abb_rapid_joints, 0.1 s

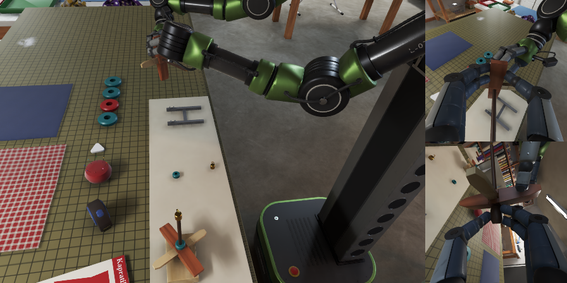R joints 26 41 46 43 -106 -88, 672 -273 233, 25 96 -10, 30 2 95, 14, tips 0 -16 145, 12 15 145, -12 14 146. L joints -26 35 68 67 -82 39, 657 -240 286, 45 -74 -49, -84 -54 4, 20, tips 0 21 145, 12 -16 146, -12 -17 145. Torso joints 761. Base. Camera 638 618 712, -13 -71 -70, -99 14 4
T_ROB_R: MoveAbsJ [25.6,40.9,46.1,42.8,-106.0,-87.9], vmax, fine, tool0;
T_ROB_R: g_MoveTo 13.6;
T_ROB_R: Set_thumb [0.0,-16.0,144.8];
T_ROB_R: Set_index [11.5,15.4,145.4];
T_ROB_R: Set_middle [-11.5,14.1,146.4];
T_ROB_L: MoveAbsJ [-25.7,35.2,67.9,66.5,-82.0,38.9], vmax, fine, tool0;
T_ROB_L: g_MoveTo 20.2;
T_ROB_L: Set_thumb [0.0,21.0,144.7];
T_ROB_L: Set_index [11.5,-16.0,145.9];
T_ROB_L: Set_middle [-11.5,-16.7,145.4];
Set_torso [761.2];
Set_base [0.0,0.0,0.0];

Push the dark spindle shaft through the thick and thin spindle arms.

T_ROB_R: MoveAbsJ [25.5,40.9,46.1,42.8,-106.0,-87.8], vmax, fine, tool0;
T_ROB_R: g_MoveTo 0.0;
T_ROB_R: Set_thumb [0.0,-0.8,138.7];
T_ROB_R: Set_index [11.5,3.0,140.6];
T_ROB_R: Set_middle [-11.5,-0.7,140.1];
T_ROB_L: MoveAbsJ [-25.7,35.2,67.9,66.6,-82.0,38.9], vmax, fine, tool0;
T_ROB_L: g_MoveTo 20.8;
T_ROB_L: Set_thumb [0.0,22.5,144.7];
T_ROB_L: Set_index [11.5,-17.6,145.9];
T_ROB_L: Set_middle [-11.5,-18.2,145.4];
Set_base [-0.1,0.0,0.0];
